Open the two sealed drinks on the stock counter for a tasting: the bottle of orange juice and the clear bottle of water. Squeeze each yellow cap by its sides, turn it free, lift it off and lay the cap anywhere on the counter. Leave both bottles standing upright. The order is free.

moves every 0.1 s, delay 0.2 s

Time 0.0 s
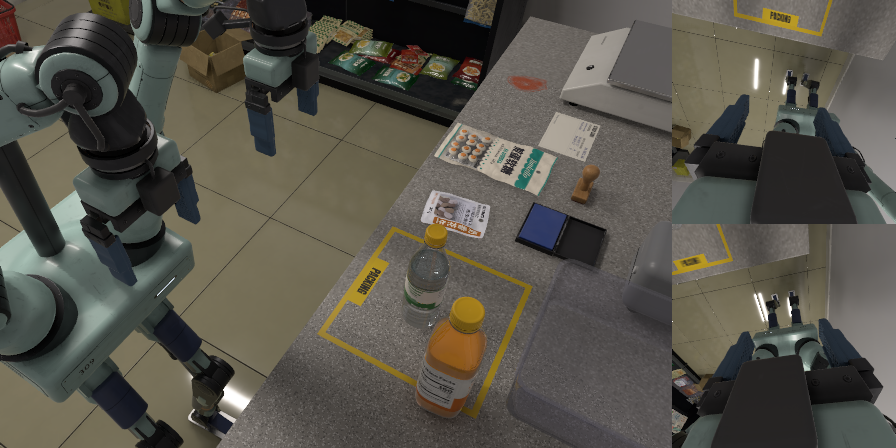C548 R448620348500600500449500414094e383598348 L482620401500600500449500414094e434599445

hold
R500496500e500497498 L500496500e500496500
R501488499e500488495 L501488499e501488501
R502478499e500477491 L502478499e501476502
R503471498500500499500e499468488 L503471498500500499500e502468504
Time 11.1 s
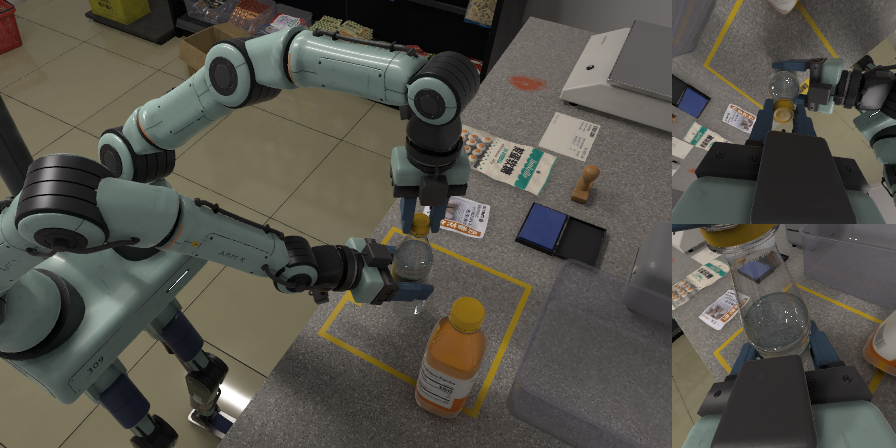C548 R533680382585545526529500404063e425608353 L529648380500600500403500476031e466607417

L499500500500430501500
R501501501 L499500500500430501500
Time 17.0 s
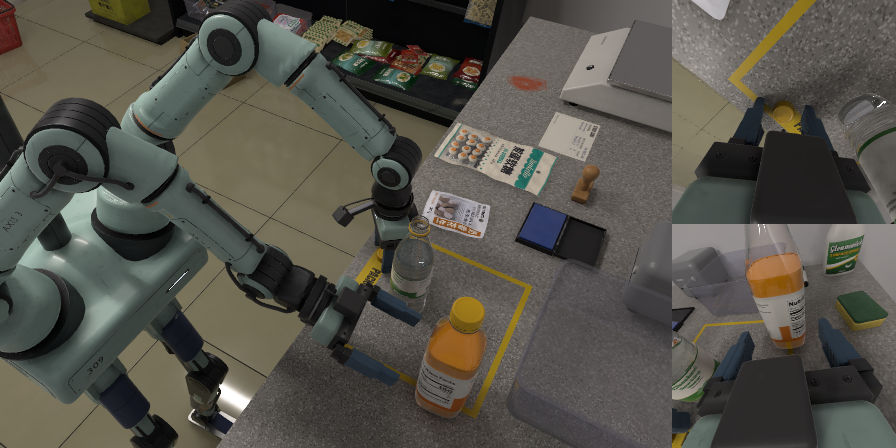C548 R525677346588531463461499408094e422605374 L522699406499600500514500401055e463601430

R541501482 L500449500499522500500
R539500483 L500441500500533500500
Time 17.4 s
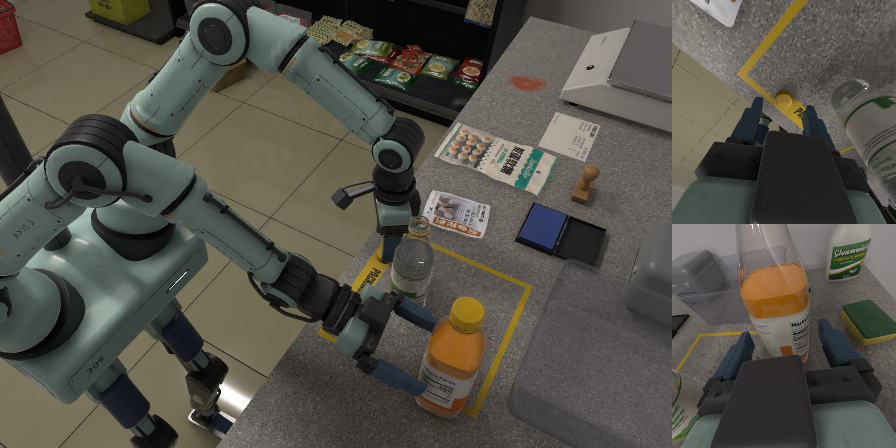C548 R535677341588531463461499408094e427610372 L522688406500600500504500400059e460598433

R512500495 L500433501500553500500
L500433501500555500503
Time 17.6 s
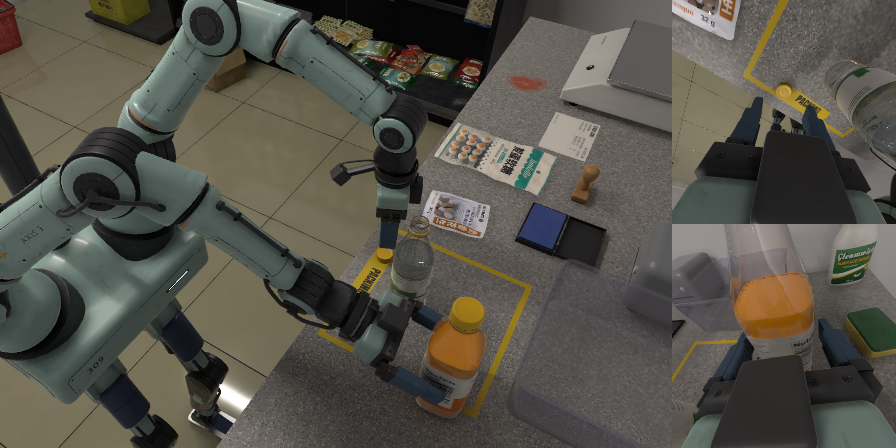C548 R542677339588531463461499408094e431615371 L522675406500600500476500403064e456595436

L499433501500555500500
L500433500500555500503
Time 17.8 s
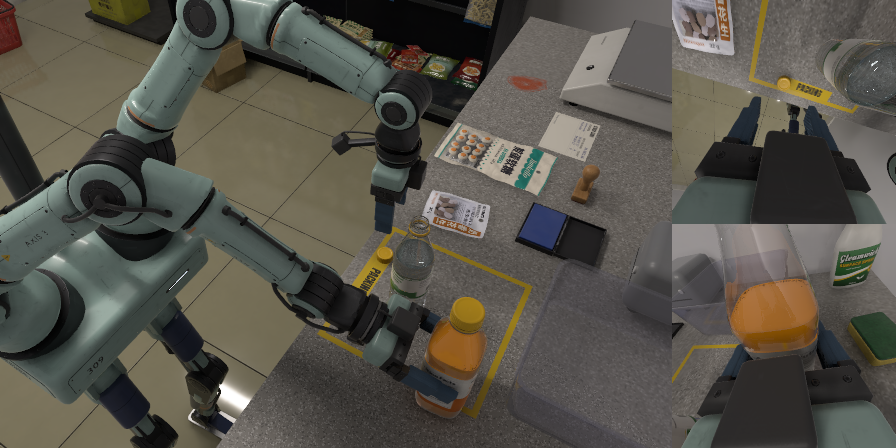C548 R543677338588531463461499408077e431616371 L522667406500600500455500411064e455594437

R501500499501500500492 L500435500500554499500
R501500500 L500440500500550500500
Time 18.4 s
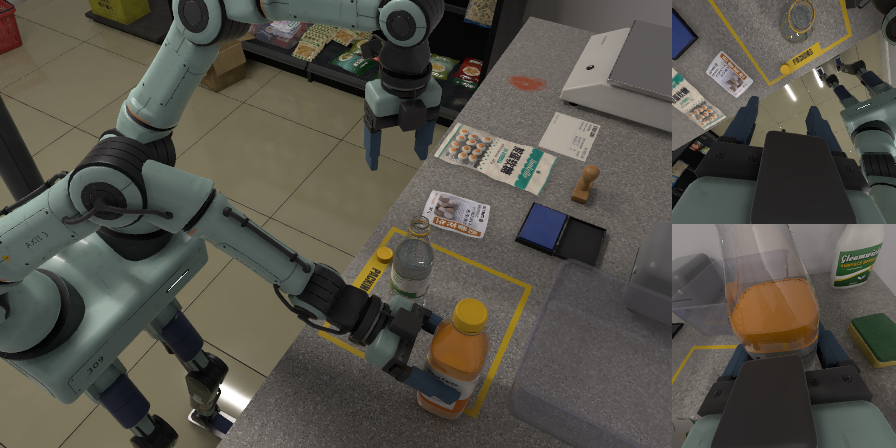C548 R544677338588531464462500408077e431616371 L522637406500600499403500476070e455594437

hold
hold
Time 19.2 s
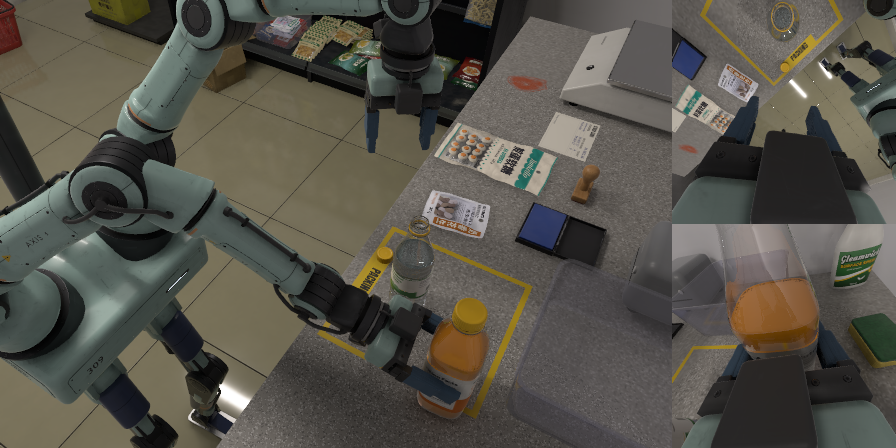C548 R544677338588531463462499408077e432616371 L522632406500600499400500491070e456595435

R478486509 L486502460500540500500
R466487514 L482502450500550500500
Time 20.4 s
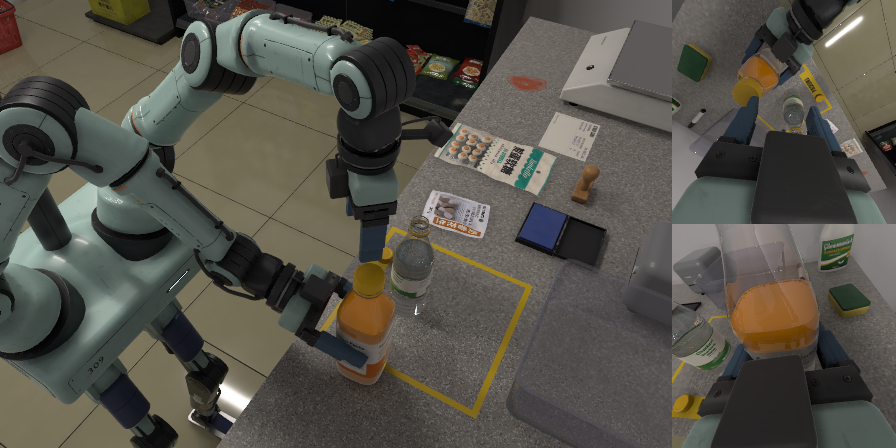C548 R512674350588531463461501408077e413598375 L507634362500600501488499599070e459601414

R498504501 L496501490
hold
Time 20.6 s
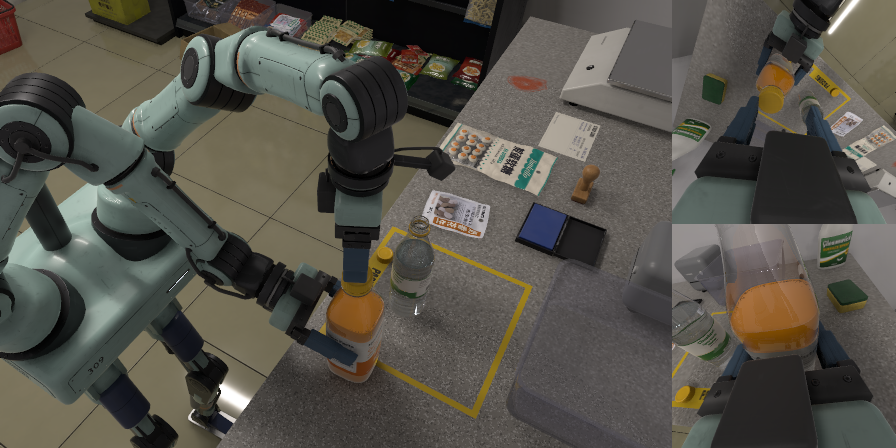C548 R509675351588531464461501408077e413597376 L505635356500600501511499599070e460603409

hold
hold
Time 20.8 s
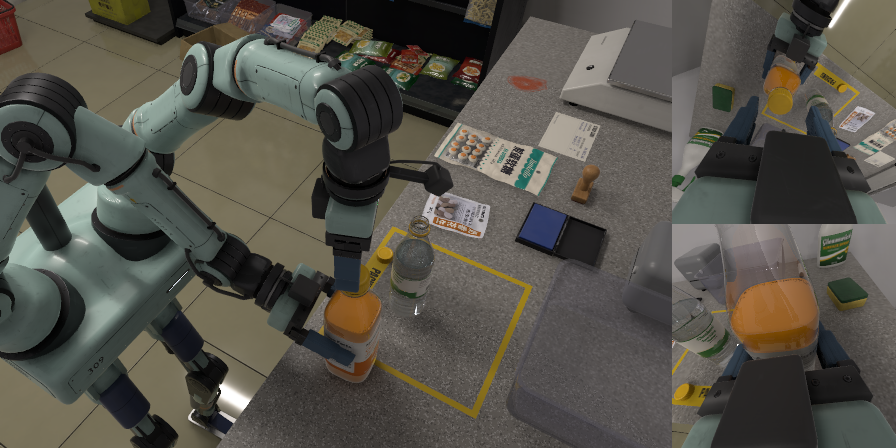C548 R509676351588531464461501408077e413598376 L504635354500600501519499598070e460604406

hold
R499500500 L500504500499502500503
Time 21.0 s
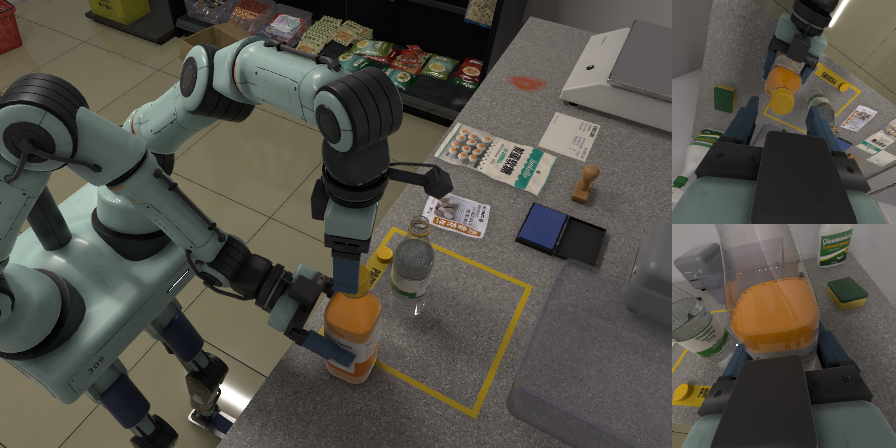C548 R509677351588531463461501408077e413598376 L504635353500600501520499598070e460605406

R500501500 L500508499499503500493
L500515498499506500500
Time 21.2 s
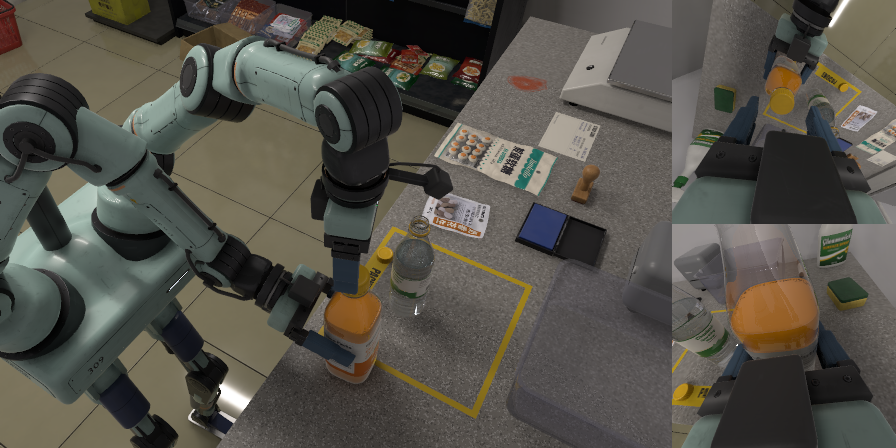C548 R509677351588531463461501408077e413598376 L504635353500600501520499598070e460605406

L500519496500507500490
L501520496500507500500
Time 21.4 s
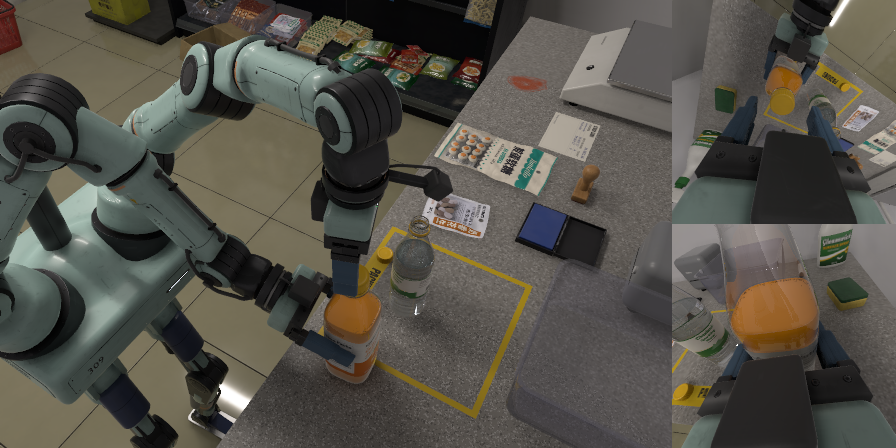C548 R509677351588531463461500408077e413598376 L504636353500600500522500598062e460604408

L501517497499506500500
L500511498
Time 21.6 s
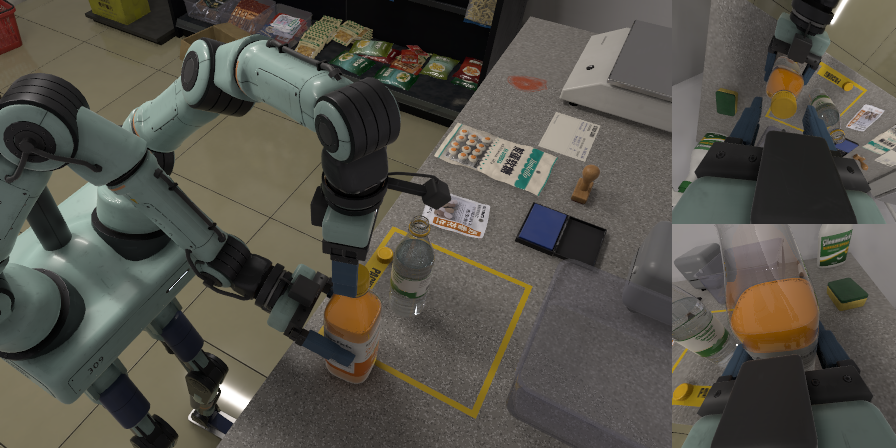C548 R509677351588531463461500408077e413598376 L504639353500600500525500597060e460604408

hold
hold
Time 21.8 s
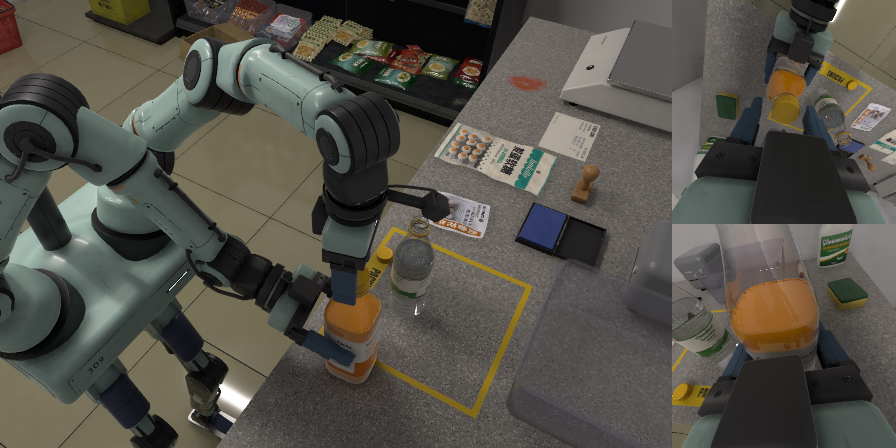C548 R509677351588531463461500408077e413598376 L504642352500600500529500596060e461604410

hold
hold
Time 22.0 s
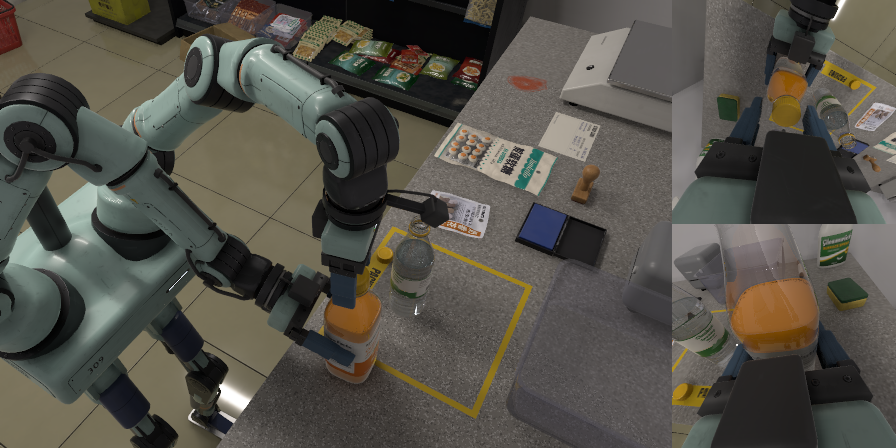C548 R509677351588531463461500408077e413598376 L504643352500600499530501595060e461604410

L501500501500500500491
L502500502500500500460
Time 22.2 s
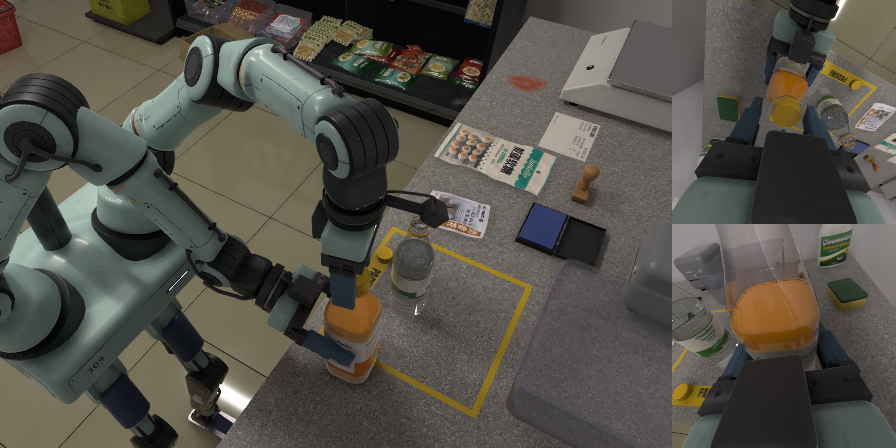C548 R509677351588531463461500408077e413598376 L504643352500600499530501595060e461604410

L502500502500500500460
R500501501 L501500500500500500490
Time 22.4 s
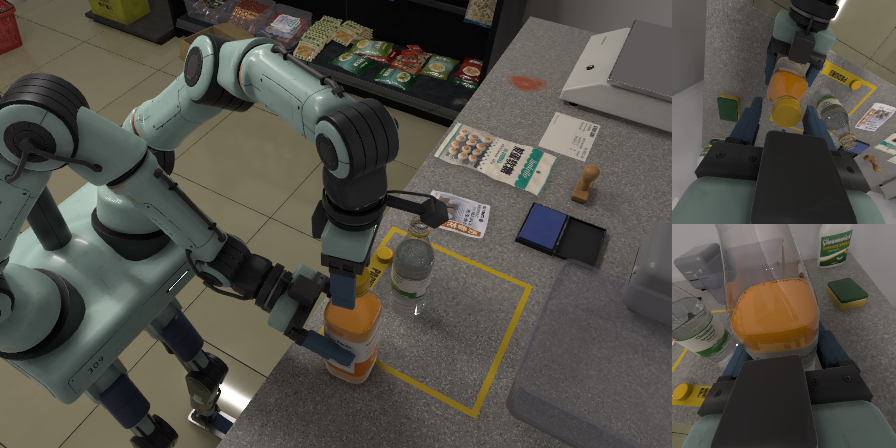C548 R509677351588531463461501408077e413598376 L504643352500600499530500595041e461603411

L501500500500500500490
L501500500500498500490
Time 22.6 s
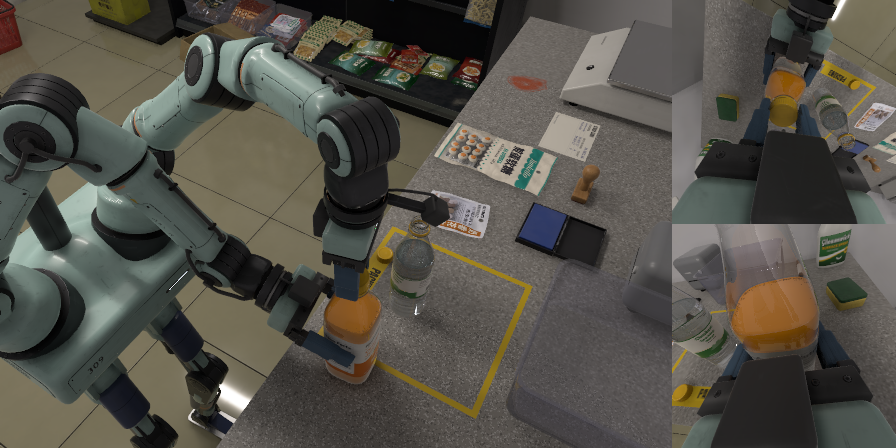C548 R509677351588531463461501408077e413598376 L504643353500600499530501595039e461603411

L501500500500488500500
L501500499500475500500
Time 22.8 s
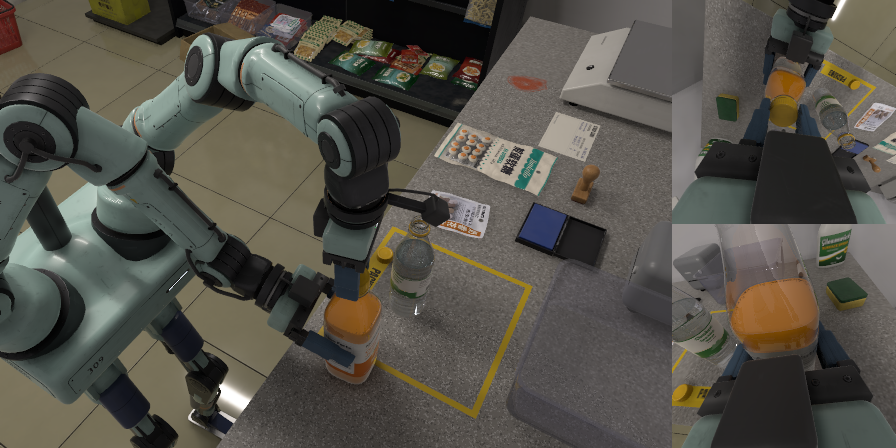C548 R509677351588531463461500408077e413598376 L504643353500600499530501595039e461604411

L501500499501456500500
L501500499501441500500
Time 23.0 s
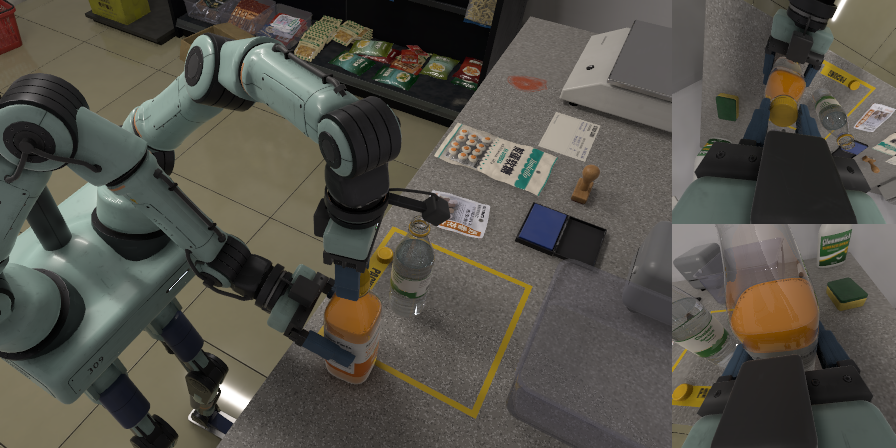C548 R509677351588531464462500408077e413598376 L504643353500600499528501596039e461604411

L501500500500432500500
L500500500500429500500
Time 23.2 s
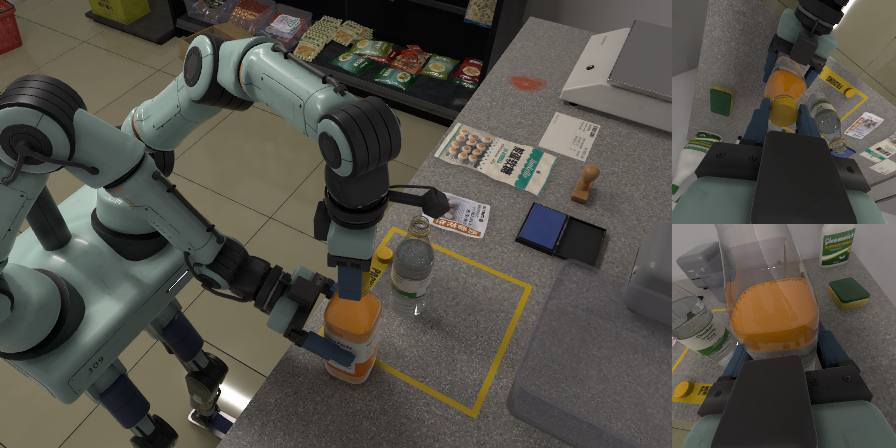C548 R509677351588531465463501407077e413597375 L504643352500600499503501600039e460603410

L500500500500429501500
L500500500500429501500
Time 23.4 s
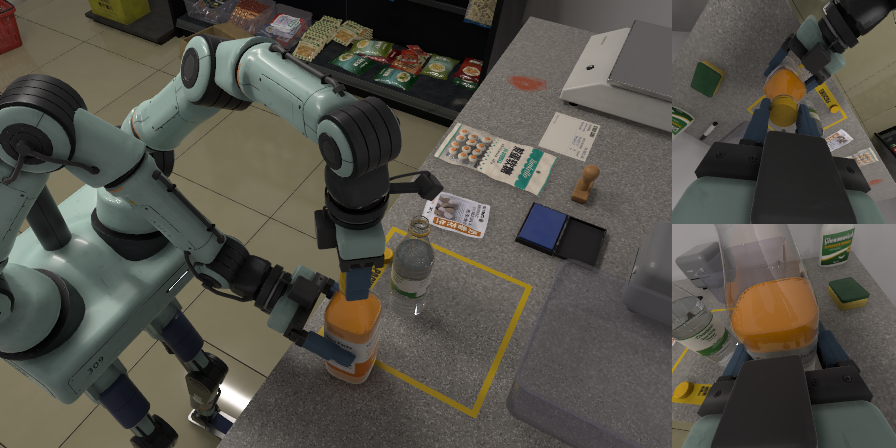C548 R509677351588531464462501407076e413598376 L505643352500600499475501597039e459603410

L500500500500429502500
L499500500500429502500
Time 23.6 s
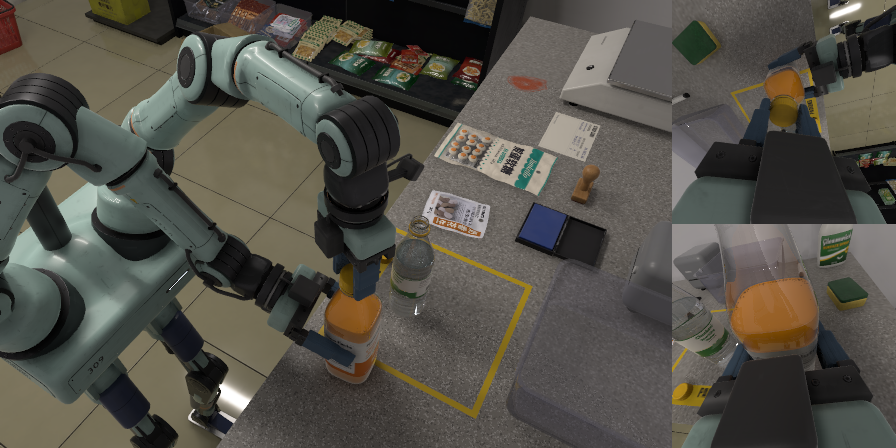C548 R509677351588531463461500408076e413598376 L505643352501600499440501580039e458602410

L499500500500430502500
L499500500500430502500
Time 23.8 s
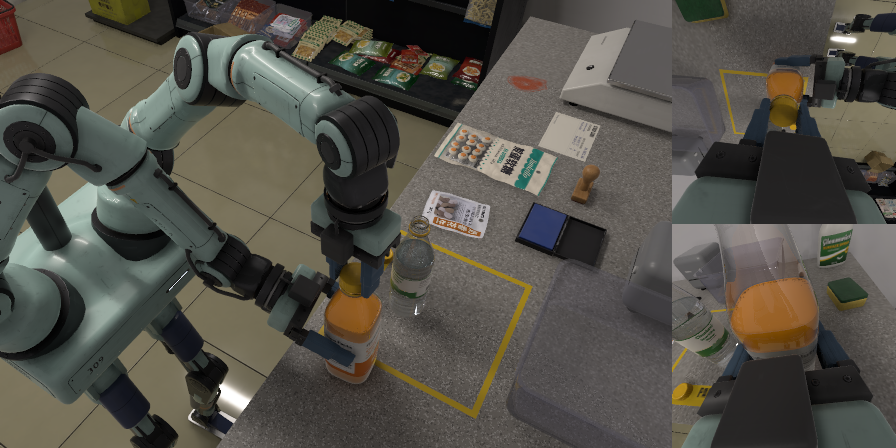C548 R509677351588531463461500408076e413598376 L505643352501600499414502552039e457601409

L498500499499430502500
L498500499499429502500
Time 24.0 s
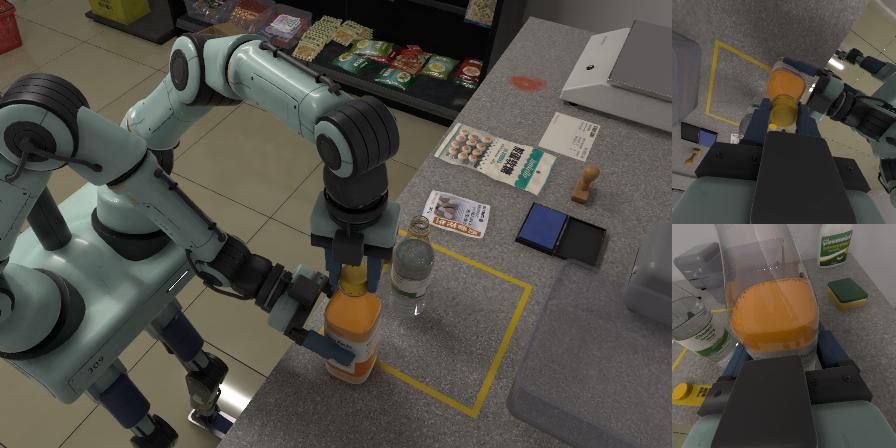C548 R509677352588531463462500408076e413598376 L505643353502600500400502506039e456601408

L498500499498429502500
L498500499498429502500
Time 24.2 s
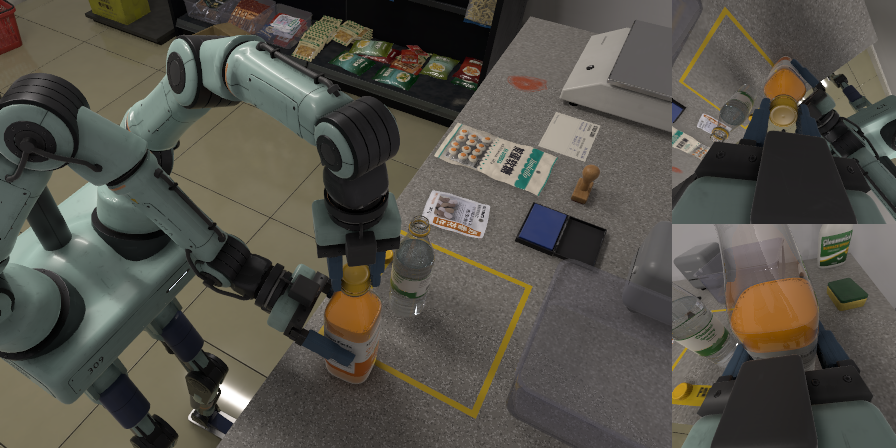C548 R509677352588531463462500408076e413598377 L505643353502600500405502468039e455601407

L498500499498430502500
L498500498498430502500
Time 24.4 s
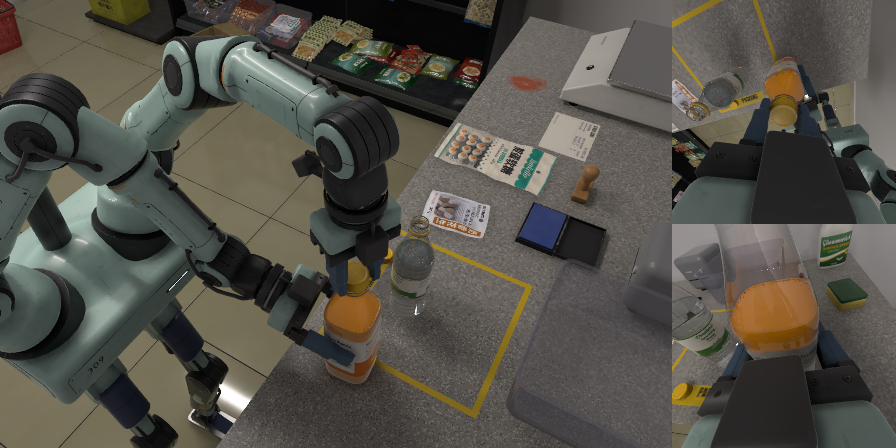C548 R509677352588530463461500408076e413598376 L505643353502600501419502442039e455601406

L498500498497430502500
L498500498497430501500
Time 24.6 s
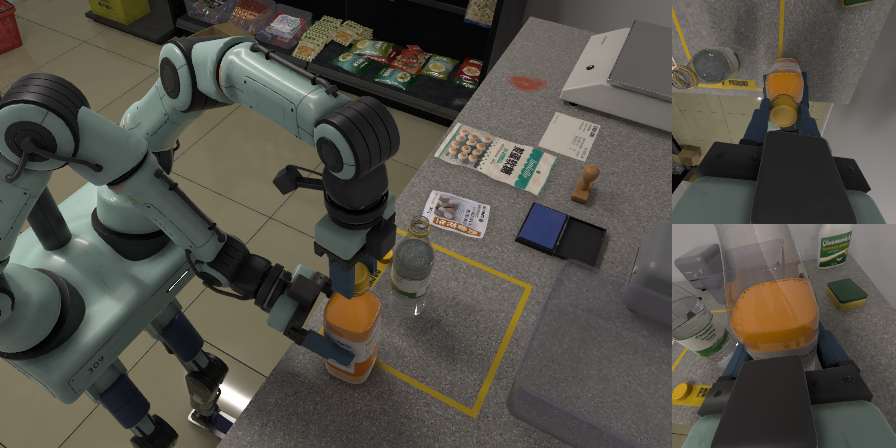C548 R509677352588530463461500408076e413598377 L505643353502600502455502411039e454601405

L498500498497429501500
L498500497497429501500
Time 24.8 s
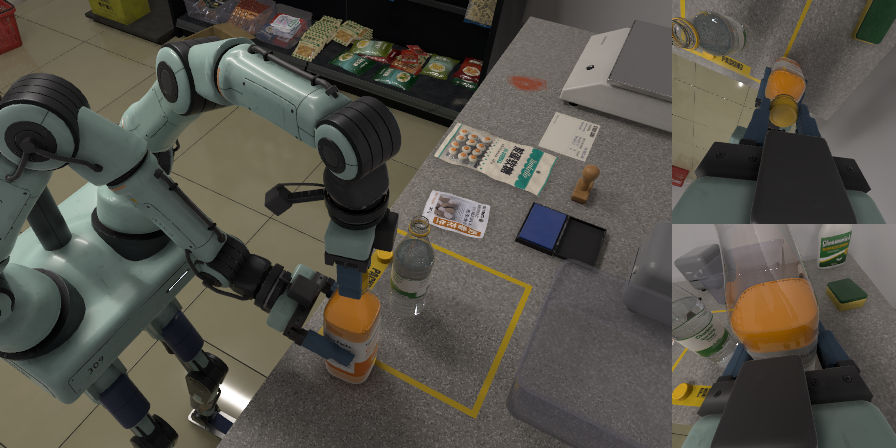C548 R508677352588530463461500408076e413598377 L505643353501600502492502400039e453601404

L499500497497429500500
L499500497497430500500
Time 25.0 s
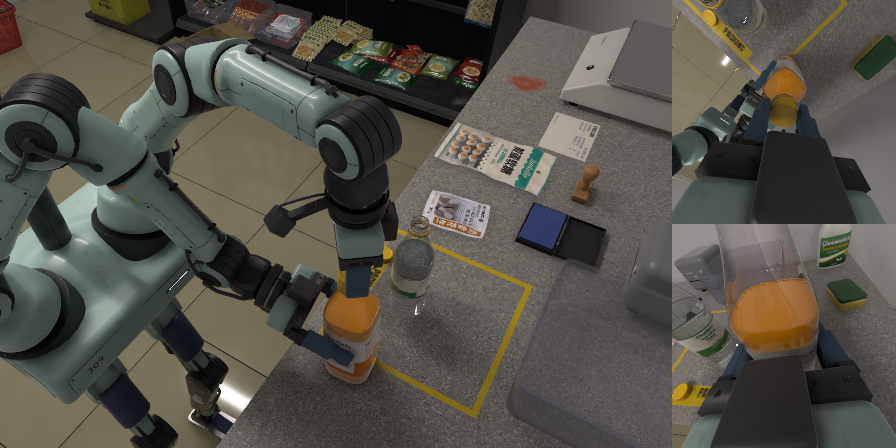C548 R508677351588530463461500408076e413598377 L505643353501600502521502402039e453600403

L499499497497430500500
L500499497497432499500
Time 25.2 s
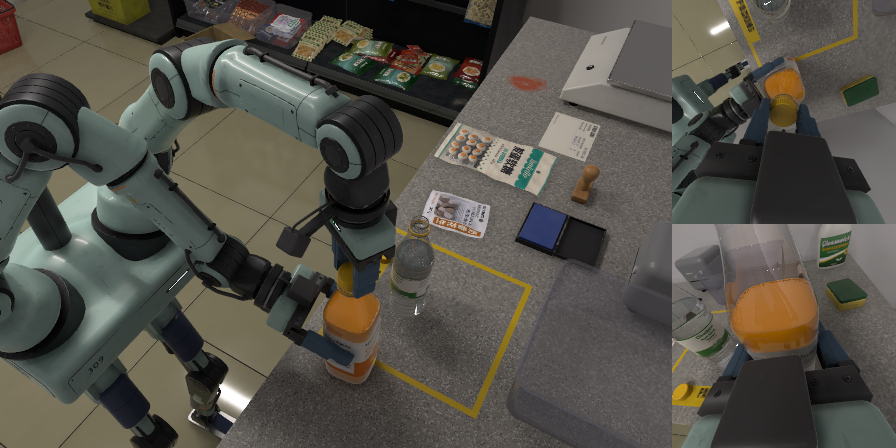C548 R508676351588530463461501408076e413598376 L505642353500600502564501423039e451600402

L500497497498443499500
L500496497498458499500
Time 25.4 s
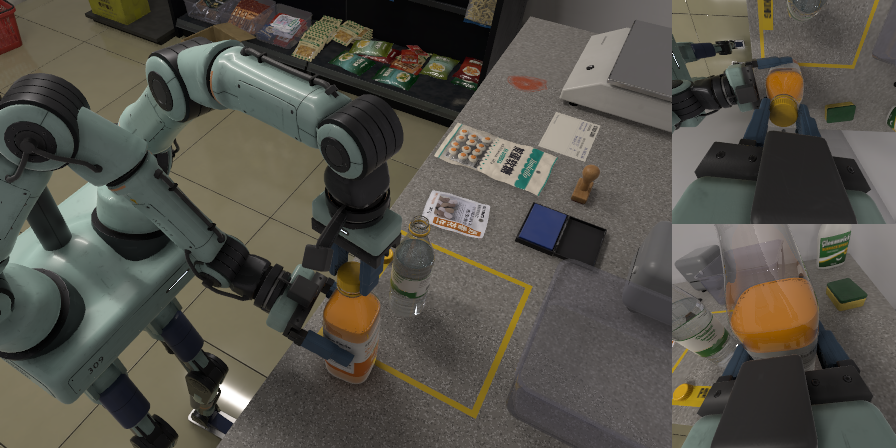C548 R508676351588530463461501408076e413598376 L504642353500600502583501445039e451600402

L501496498498475499500
hold
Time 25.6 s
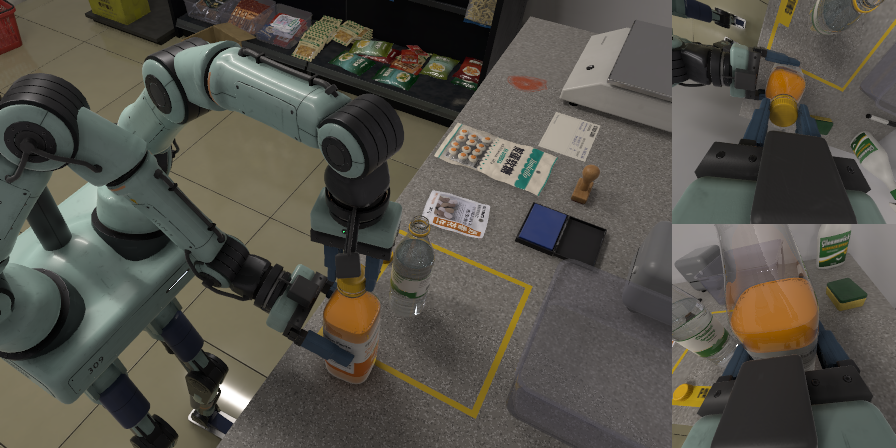C548 R509677351588531463461501408076e413598376 L505642353500600501599500483039e450600401

L500499499
hold
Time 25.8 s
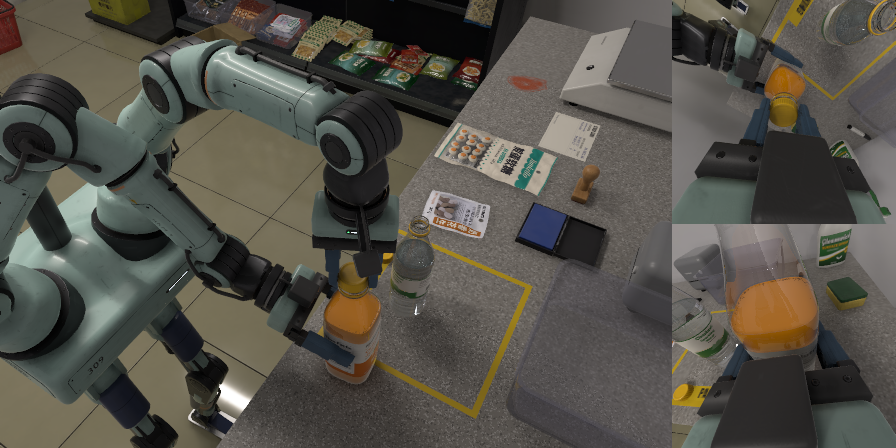C548 R509677351588531463461501408076e413598376 L505641353500600500600500496039e450600401

hold
hold
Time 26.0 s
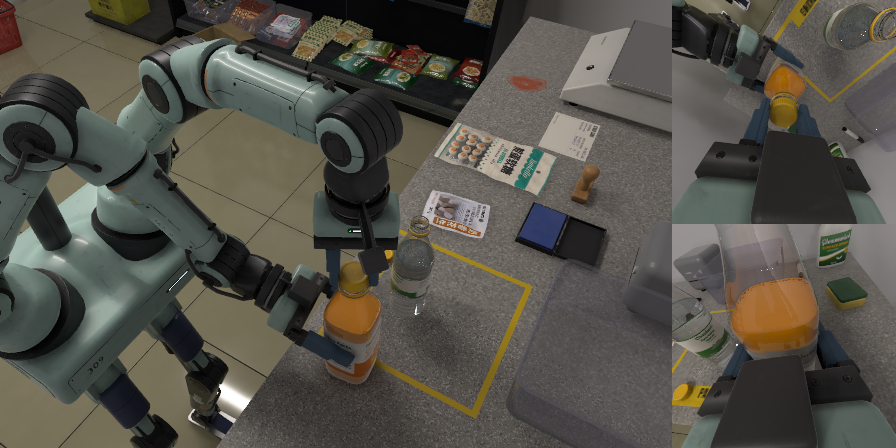C548 R509677351588531463461501408076e413598376 L505641353500600499600500498039e450600401

L500496499
L500492501
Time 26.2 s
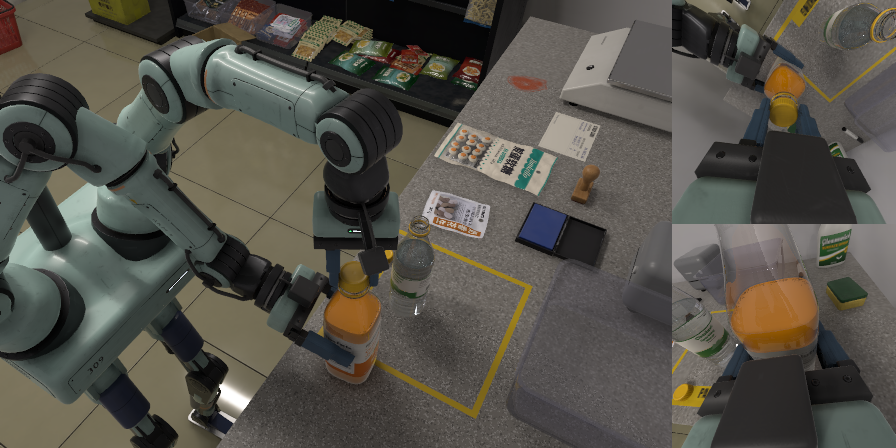C548 R509677351588531463461501408076e413598376 L505641353500600499600500498039e450600401

L503487509500504500500
R501502501499500500518 L506484521500509500500
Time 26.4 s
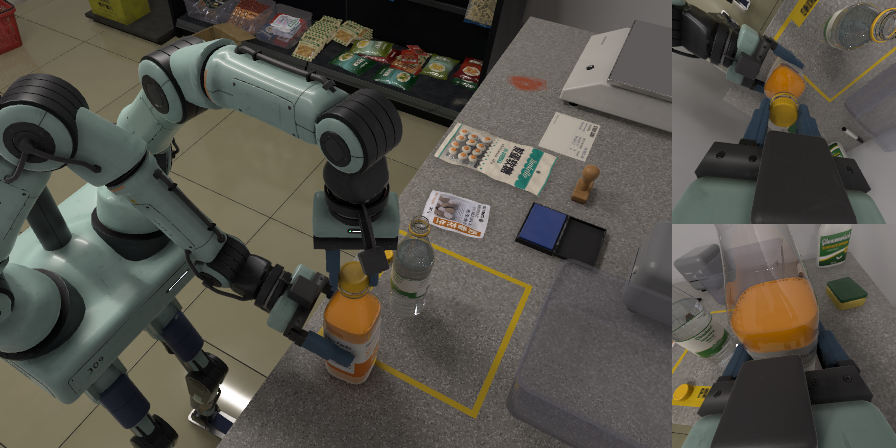C548 R509677351588531463461501408076e413598376 L505641353500600499600500499039e450600401

R500502500500500500500 L513486542500517500500
L518490560500525500500
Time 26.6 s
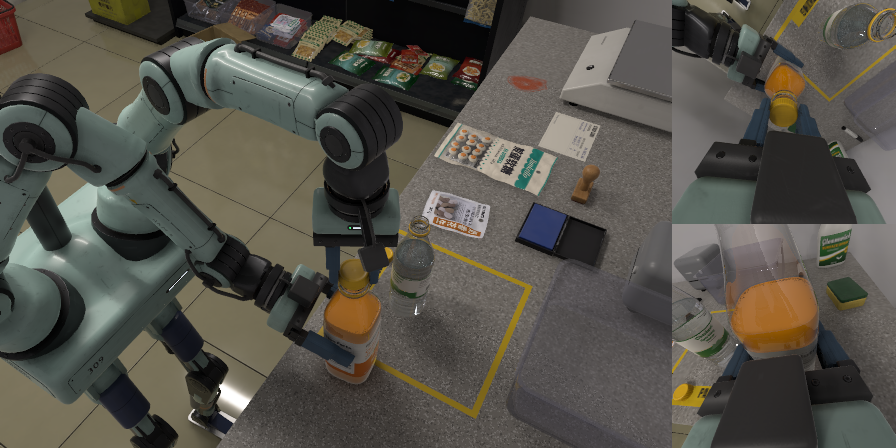C548 R509677351588531463461500408076e413598377 L505639354500600499600500496039e450600402

L522495573500531500500
L524500579501534500500
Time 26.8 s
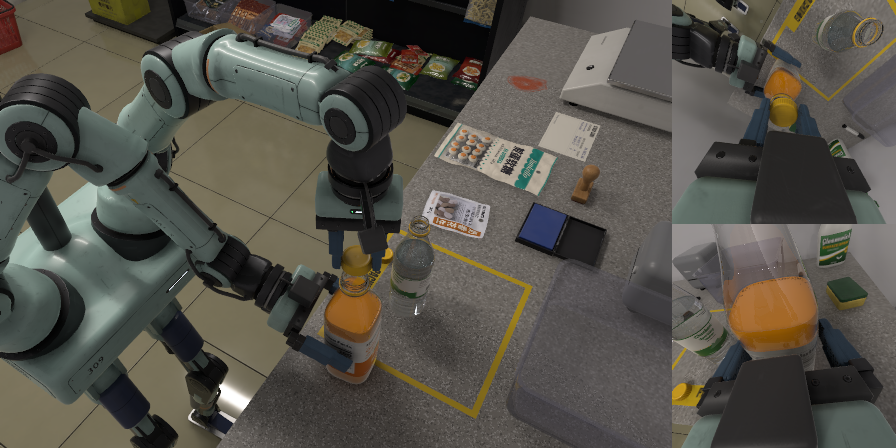C548 R509677351588531463461500408094e414598377 L507636360500600499599500487039e450597408

L527510577501536500500
L530521571501536500500
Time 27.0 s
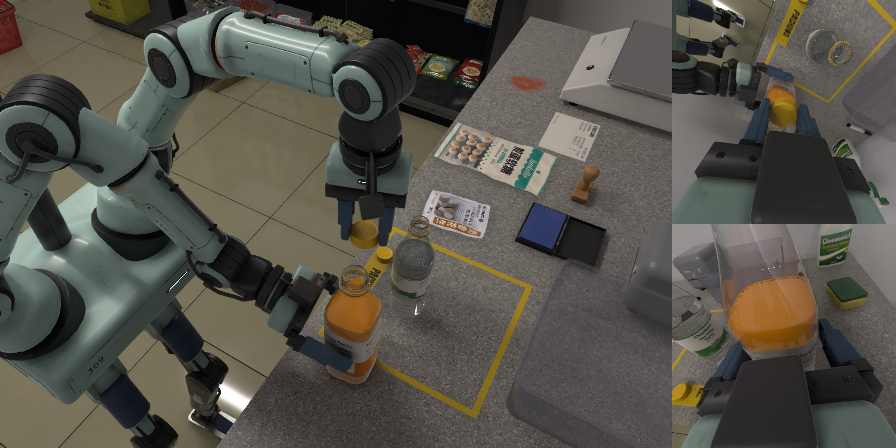C548 R509677351588531463461500408094e414598376 L510636372500600499595500470039e450594416

R495500502 L534536563500537500500
R488500505 L537547557500537500500
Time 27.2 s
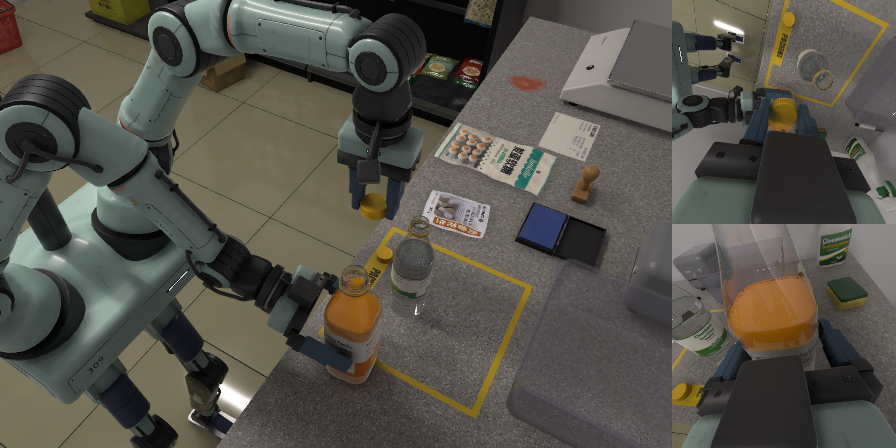C548 R509677351588531463461500408094e414598376 L515637384500600499588500452039e451593422

R477500510 L539555552500537499500
R467500515 L538559547500537499500
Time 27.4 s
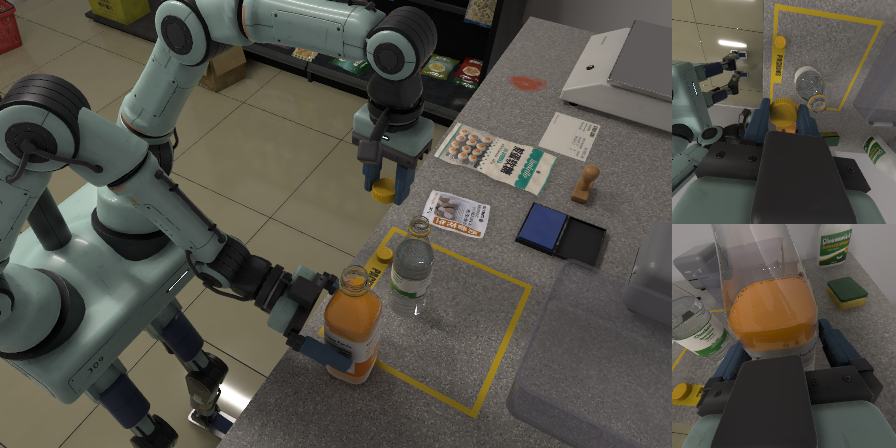C548 R508677351588531463461500408094e413598376 L519641392500600499580500439039e452593425

R459500518 L533564538500537499500
R457500519 L528568528500536499500
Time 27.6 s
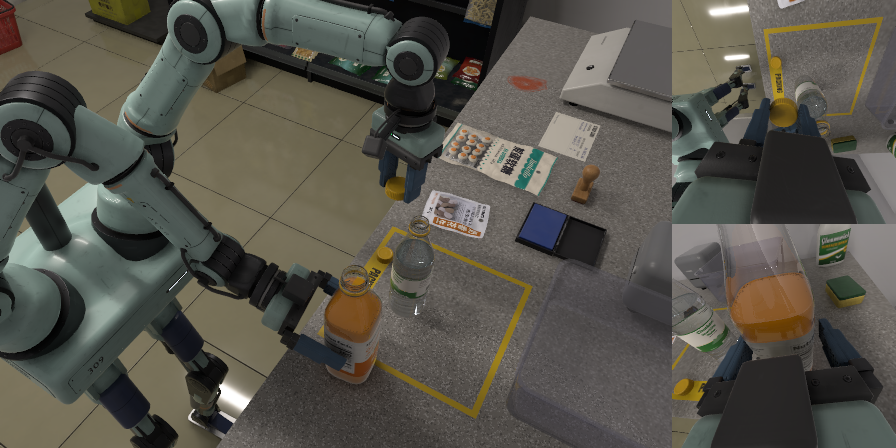C548 R505677353588531463461500408094e412597377 L525649400499600499566500425039e455595428

R462501516 L522572517500536499500
R471500512 L519573510500536499500
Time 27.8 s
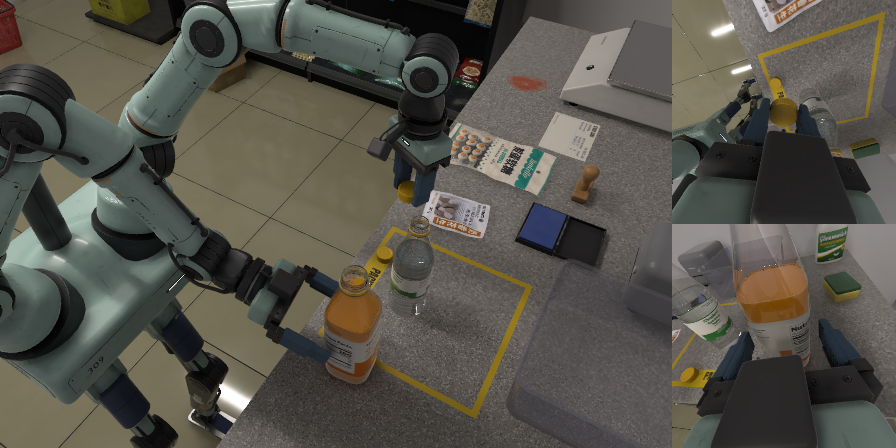C548 R498677356588531463461501408094e407594378 L532662408500600499545500410039e461599430

R482500506 L515570505500532499500
L511563504500527500500
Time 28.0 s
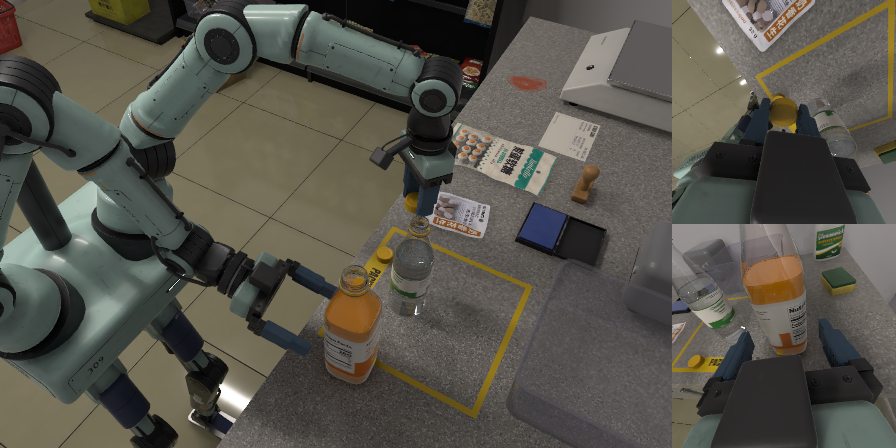C548 R493677358588531464461501408094e405593379 L535670411500600499531500405039e463601430

R497500501 L507551502500518500500
L504539501500511500500
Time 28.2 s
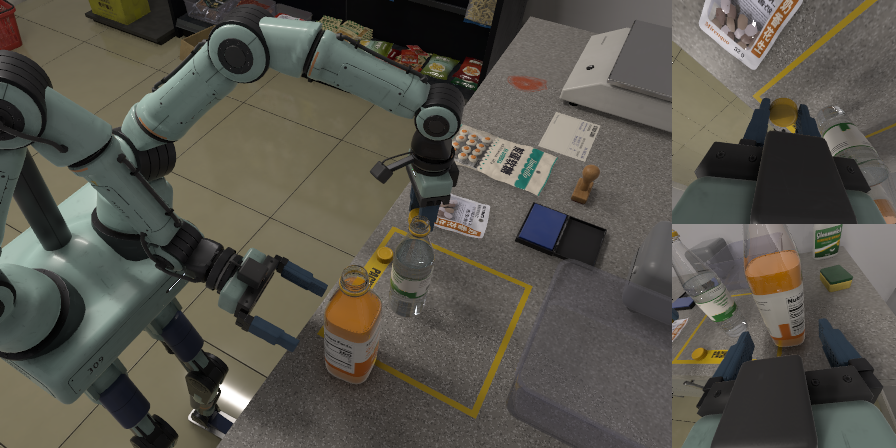C548 R489677360588531463461500408094e403592380 L538685412500600499508499400039e469606430

L502527500
L500518500500502500524
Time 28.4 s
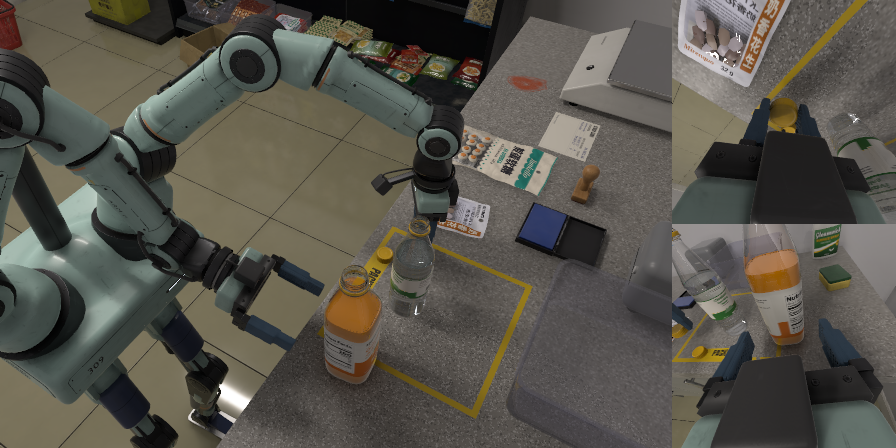C548 R488677360588531463461500408094e403592380 L539693412500600500498500400039e471609429

L500511500
hold
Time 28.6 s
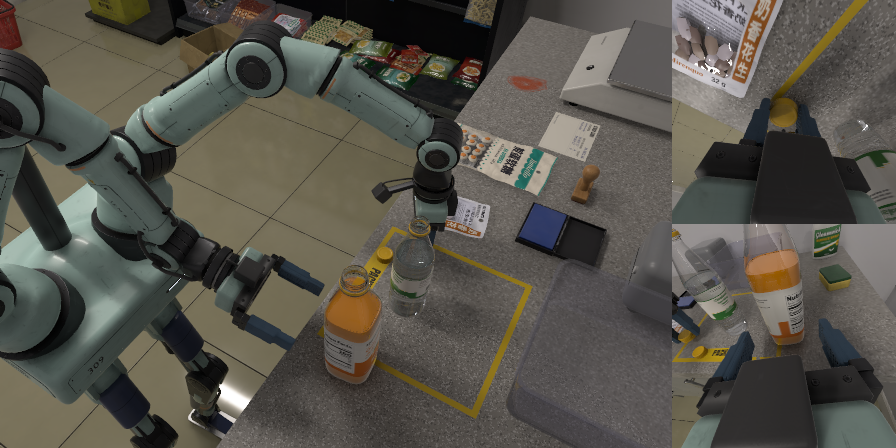C548 R488677360588531463461500408094e403592380 L539697412500600500496500400039e472610429

hold
L500500500
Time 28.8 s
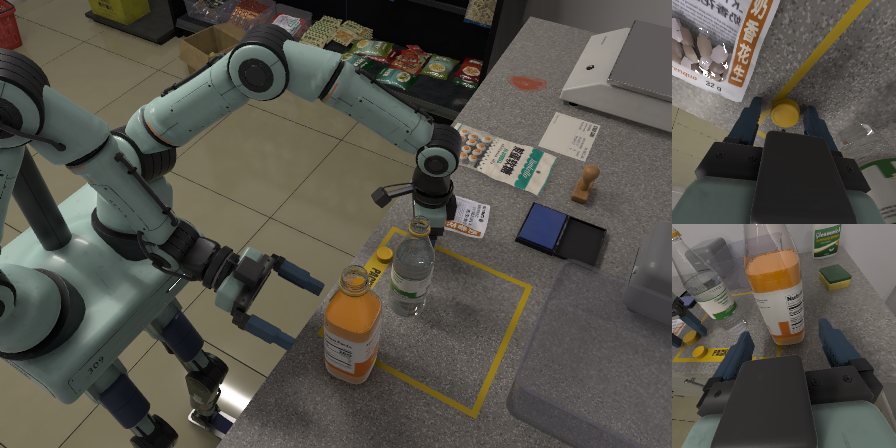C548 R488677360588531463461500408094e403592380 L539699412500600500495500400063e472611429

hold
hold
L500494500
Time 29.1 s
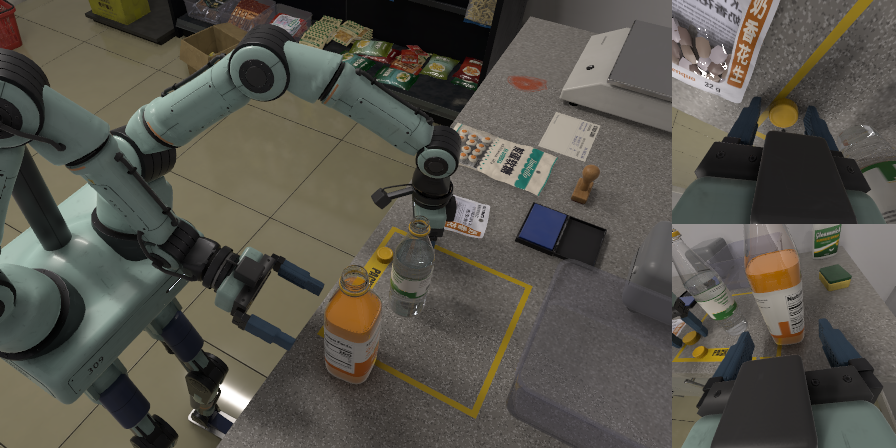C548 R488677360588531463461500408094e403592380 L539699412500600500495500400063e472611429

L500485500500500500507
L502469503
L503454506500500500523
